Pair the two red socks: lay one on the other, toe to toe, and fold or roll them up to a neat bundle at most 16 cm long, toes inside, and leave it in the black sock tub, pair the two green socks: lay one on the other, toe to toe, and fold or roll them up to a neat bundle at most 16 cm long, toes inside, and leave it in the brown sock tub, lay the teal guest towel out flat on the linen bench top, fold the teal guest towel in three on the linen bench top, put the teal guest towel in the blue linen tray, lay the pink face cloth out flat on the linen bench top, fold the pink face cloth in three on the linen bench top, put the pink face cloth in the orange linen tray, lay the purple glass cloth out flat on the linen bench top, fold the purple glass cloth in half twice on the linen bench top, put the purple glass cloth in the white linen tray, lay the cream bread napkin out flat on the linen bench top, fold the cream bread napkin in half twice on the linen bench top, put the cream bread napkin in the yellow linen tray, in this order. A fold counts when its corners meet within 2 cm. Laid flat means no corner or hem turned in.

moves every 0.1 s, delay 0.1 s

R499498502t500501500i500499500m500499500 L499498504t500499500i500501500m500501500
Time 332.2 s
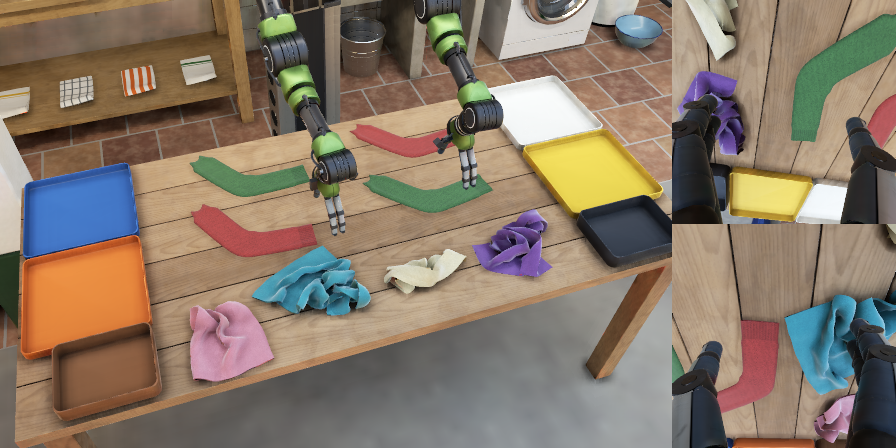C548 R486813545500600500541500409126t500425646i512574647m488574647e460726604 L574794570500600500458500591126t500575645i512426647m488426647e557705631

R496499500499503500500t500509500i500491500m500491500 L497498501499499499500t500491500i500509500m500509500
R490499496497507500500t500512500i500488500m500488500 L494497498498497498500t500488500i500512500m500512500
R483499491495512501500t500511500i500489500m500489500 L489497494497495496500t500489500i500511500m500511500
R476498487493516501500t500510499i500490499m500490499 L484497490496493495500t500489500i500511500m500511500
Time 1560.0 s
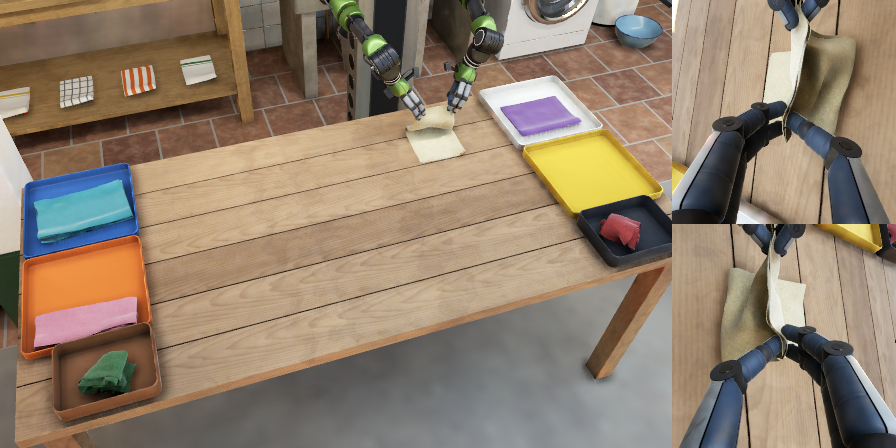C548 R559821661561575474524452416000t500492647i512506648m488506648e490749737 L588821670466575444470548582000t500509646i512495647m488496647e602749772

R505511472516500505500 L507511473517500505500
R506513474516500505500 L507513474516500505500
R505515476516500505500 L506514476516500505500
R505514480514500505500 L504514480514500504500
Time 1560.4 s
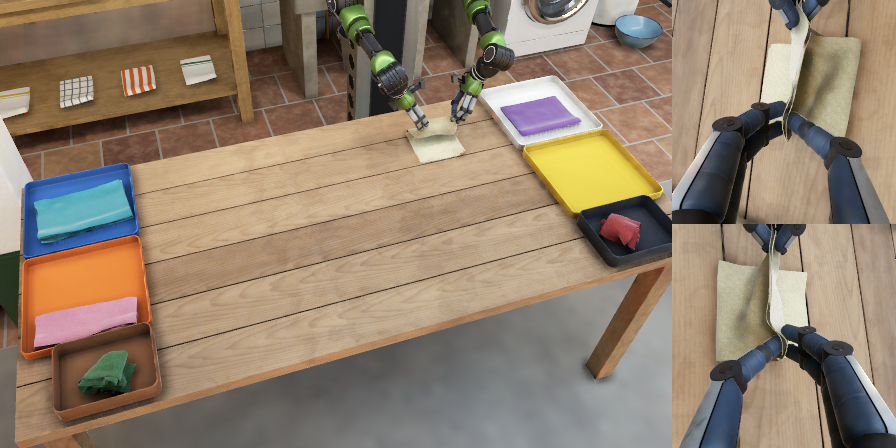C548 R561825652556582489527469409000t500492647i512506648m488506648e499751720 L591825661461582458468531590000t500509646i512495647m488496647e604751753

R503513484511500504500 L504513484512500503500
R502511489509500503500 L503512488509500503500
R502510492507500502500 L502510491507500502500
R501508494505500502500 L501507494505500502500
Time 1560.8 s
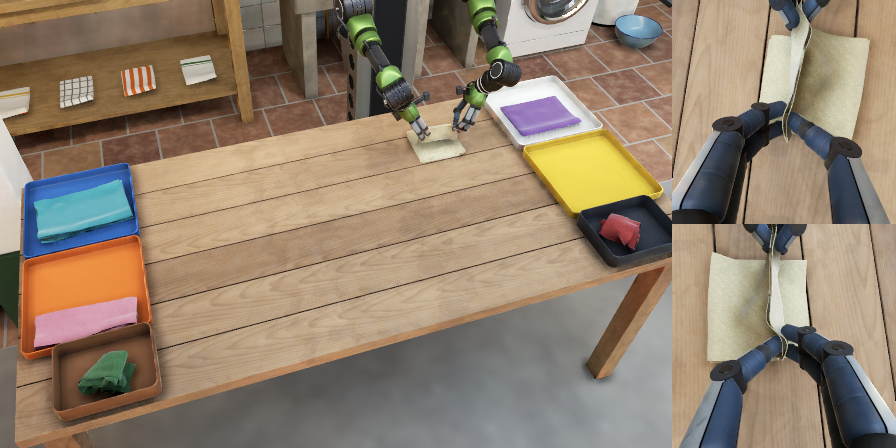C548 R563830647553585500528482406000t500492647i512506648m488506648e505750707 L592830656458585469467517593000t500509646i512495647m488496647e607749738

R501505496504500501500 L501505496504500501500
R500503497502500501500 L501503498
hold
hold
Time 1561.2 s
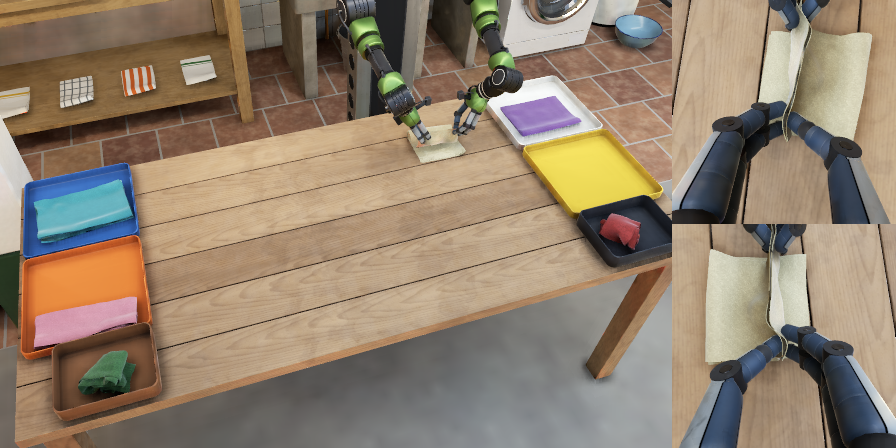C548 R563832646552586503528487405000t500492647i512506648m488506648e507748701 L592832654456586473467513593000t500509646i512495647m488496647e608748732

hold
hold
R500501500501500500500 L500501500
R500503499 L501504499501500500500
R501506496503500501500 L502507497503500501500
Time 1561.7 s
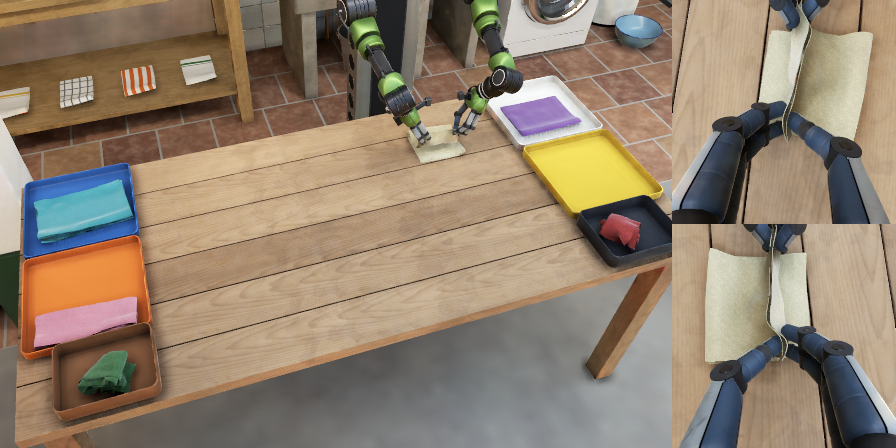C548 R563832646551586504528487405000t500492647i512506648m488506648e508748700 L592832654456586473467513593000t500509646i512495647m488496647e608748731

R501509495503500501500 L502509496504500501500
R501510493504500501500 L502510495504500501500
R501510493504500501500 L502510495504500501500
R501510493504500502500 L503509494503500501500
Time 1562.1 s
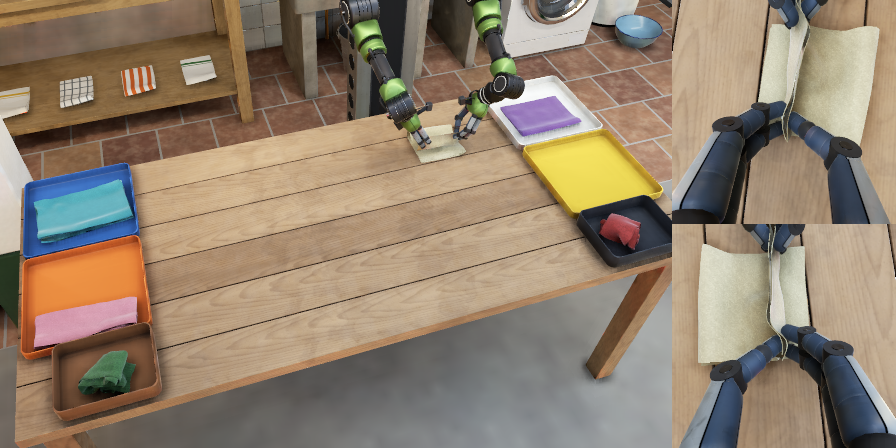C548 R563835644551586507528491404000t500492647i512506648m488506648e510747695 L593835653455586476467509594000t500509646i512495647m488496647e609746726

R501509494 L502509495503500501500
R501507495502500501500 L502507496
R501505496 L501505497502500501500
hold
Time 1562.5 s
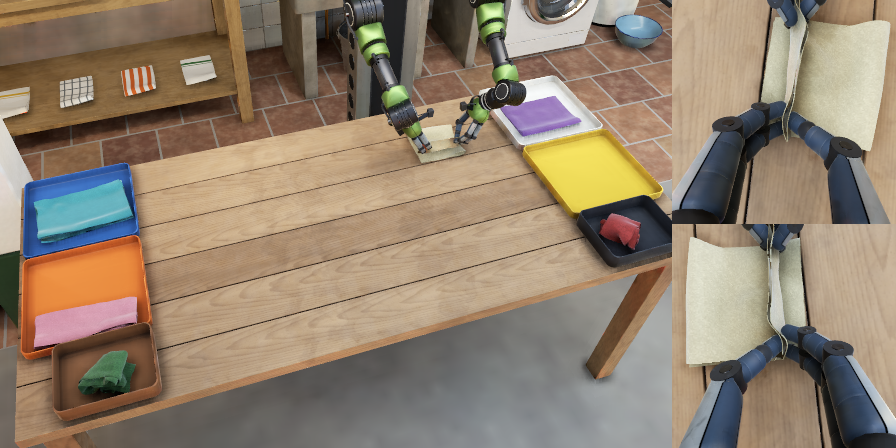C548 R564838642549586510528495404000t500492647i512506648m488506648e513744688 L593839651454586479467505594000t500509646i512495647m488496647e611744719

hold
L500500501
hold
hold
hold
